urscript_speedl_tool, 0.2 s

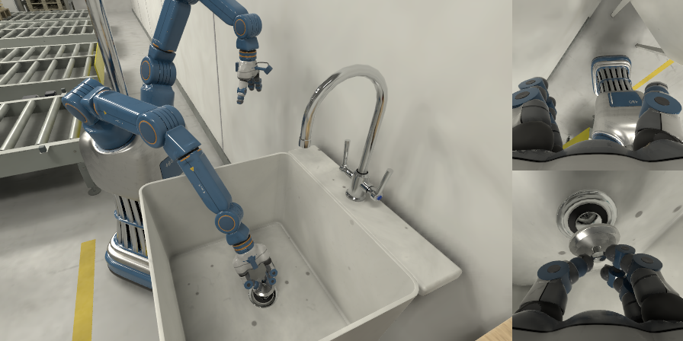R 25 737 466, 43 82 -37, 87 -28 40, 11, tips 0 -17 115, 16 18 118, -15 15 116. L -26 362 993, 0 100 0, -37 0 -93, 115, tips 0 72 116, 15 -71 117, -15 -71 117. Camera 1361, 1 59 81, 100 -1 0

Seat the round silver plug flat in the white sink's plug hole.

speedl(in_tool([0.031, -0.031, 0.069, 0.00, 0.00, 0.00]), a=5) # right
rq_move(255) # right
set_thumb([0.000, 0.000, 0.000]) # right
set_index([0.000, 0.000, 0.000]) # right
set_middle([0.000, 0.000, 0.000]) # right
speedl(in_tool([0.000, 0.000, 0.000, 0.00, 0.00, 0.00]), a=5) # left
rq_move(0) # left
set_thumb([0.000, 0.000, 0.000]) # left
set_index([0.000, 0.000, 0.000]) # left
set_middle([0.000, 0.000, 0.000]) # left
